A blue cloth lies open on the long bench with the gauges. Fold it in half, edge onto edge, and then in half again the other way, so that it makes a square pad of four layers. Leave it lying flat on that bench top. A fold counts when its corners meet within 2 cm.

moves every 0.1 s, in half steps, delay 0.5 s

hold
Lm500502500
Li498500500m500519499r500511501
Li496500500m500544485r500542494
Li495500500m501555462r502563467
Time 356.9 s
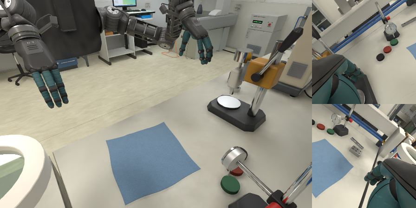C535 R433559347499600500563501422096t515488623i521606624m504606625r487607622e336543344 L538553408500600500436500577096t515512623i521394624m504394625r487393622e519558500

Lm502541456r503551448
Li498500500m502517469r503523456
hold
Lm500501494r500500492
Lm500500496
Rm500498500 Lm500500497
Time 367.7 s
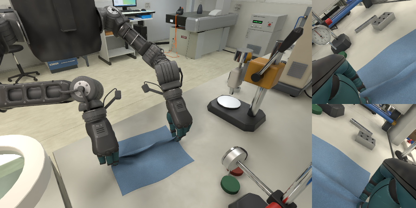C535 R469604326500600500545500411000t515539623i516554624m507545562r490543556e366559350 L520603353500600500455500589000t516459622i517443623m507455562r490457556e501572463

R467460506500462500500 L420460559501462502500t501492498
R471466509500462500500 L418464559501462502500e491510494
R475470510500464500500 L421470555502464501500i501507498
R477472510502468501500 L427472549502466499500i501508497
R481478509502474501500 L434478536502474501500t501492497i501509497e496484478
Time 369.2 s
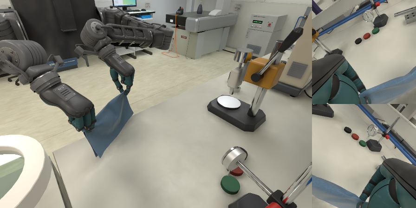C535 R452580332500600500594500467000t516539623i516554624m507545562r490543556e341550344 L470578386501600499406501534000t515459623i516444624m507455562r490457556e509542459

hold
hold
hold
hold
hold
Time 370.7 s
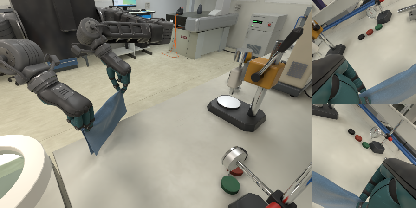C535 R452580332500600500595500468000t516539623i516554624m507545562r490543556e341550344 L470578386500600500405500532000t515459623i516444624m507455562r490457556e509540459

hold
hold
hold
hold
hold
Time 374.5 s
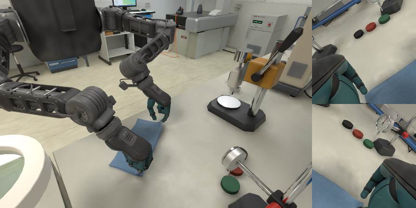C535 R490602320500600500595500468015t515526624i515568626m506544573r490540565e381555354 L507601374500600500405500532015t515474624i515433625m506456573r490460565e514542467

R469484531507536498500 L517488484493536504500
R469490531507536498500 L515492483495536503500
R471496530507534496500 L513494483495534503500
R475498531505532495500 L507498481493532504500
R475498533505532495500 L503500480494532507500
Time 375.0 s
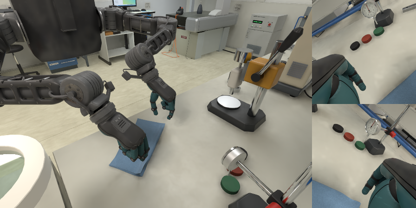C535 R485595325502600503587499450025t515519624i515575626m506544574r490540566e373553350 L510594370498600497413500550025t515481624i515425625m506456574r490460566e516539472

R474498534505534495500 L500500477496534507500
R475500533505534495500 L497498474494534507500e499498496
R477500531505534495500 L493498473495534505500
R479500532503534495500 L492498477497534505500
R484502529503534497500 L489500478497534505500
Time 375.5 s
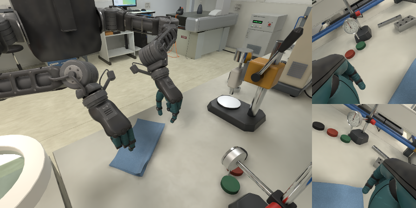C535 R477593334508599506566499425026t515518624i515576626m506544574r490540566e366555349 L513593365492599494434500575027t515482624i515424625m506456574r490460566e518541476

R486502527503534497500 L486502482497534505500
R489502526503534495500e515506506 L484502483497534505500
R491504525502534494500 L484504483497534505500
R494508523501532496500 L482508483498534506500
R496512524501532496500 L483510485498532506500
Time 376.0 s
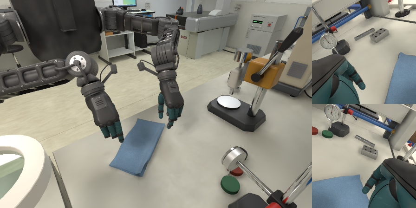C535 R472593342516599506539500408026t515518624i515576626m506544574r490540566e365559349 L511593358485599494461499592027t515482624i515424625m506456574r490460566e517541474

R498514524501534496500 L481512485499532504500
R501514527501534496500 L480514482501534504500
R503516526499534496500 L478516482501534504500
R504518522499532496500 L478518482501532504500
R508518523499532496500e535512524 L478520482501532504500
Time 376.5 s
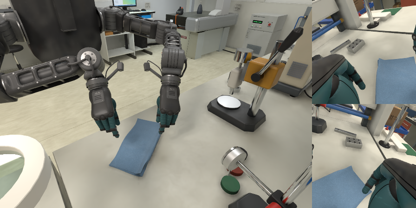C535 R470595349522598502508500400026t515518624i515576626m506544574r490540566e370562352 L506594354478598498492500600027t515482624i515424625m506456574r490460566e514546469

R509518521499532496500e535510524 L478520482501530504500
R505512512499520498500 L487510488499520502500
R501506504 L495502497
hold
hold
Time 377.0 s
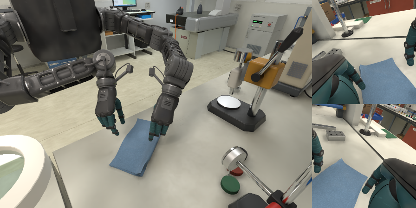C535 R471599355526596494476500403026t515518624i515576626m506544574r490540566e379567358 L500599349474596507524500597027t515482624i515424625m506456574r490460566e507550457

R510518486500498500500 L505518495500498500500
R519536476500496500500 L507534489500496500500
R513538481500496500500 L505534491
R506528491 L501526496500498500500
R503522497 L502522499
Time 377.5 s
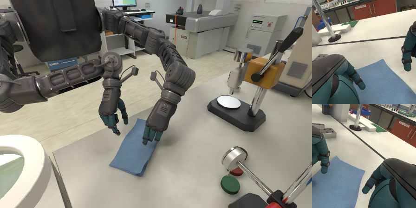C535 R472601357526596491468500405026t515518624i515576626m506544574r490540566e382568360 L498600348474596509532500595027t515482624i515424625m506456574r490460566e503551453

R502516501 L500516500
hold
hold
Rt500499500
hold
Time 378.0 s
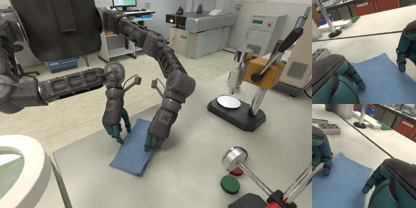C535 R475609353526596491470500405026t515518624i515576626m506544574r490540566e382570361 L499608346474596508530500595027t515482624i515424625m506456574r490460566e500554451

Ri499501500
R498498501 L498500501
R498492501 L498492501
R496492499 L498492499t499500500
R495498497
R495508497 L499506498e500496494
R498516499 L499516498
R500512500i500499500 L500512500
